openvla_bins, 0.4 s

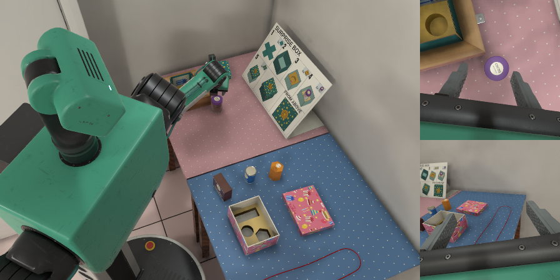R 117 455 890, 71 -52 48, 71 52 -48, 110. L 16 -203 1555, -1 21 98, 100 7 0, 68. Base. Camera 2010, 0 -60 -80

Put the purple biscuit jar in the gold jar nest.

128 128 128 128 128 128 255 141 142 129 139 116 102 158 128 128 128
